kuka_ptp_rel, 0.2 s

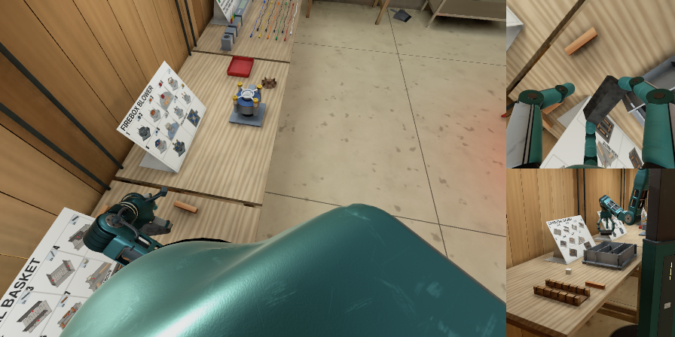R joints -19 8 113 -38 -89 -137, 468 45 162, 10 -10 -99, -82 56 -14, 83, tips 0 -37 152, 49 28 152, -49 28 153. Torso joints 836. Base. Camera 80 -46 855, 38 -35 -86, -67 -74 0

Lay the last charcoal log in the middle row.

PTP_REL {A1 -2.32, A2 -3.85, A3 4.92, A4 2.25, A5 0.95, A6 -3.32}
GRIP(67.9)
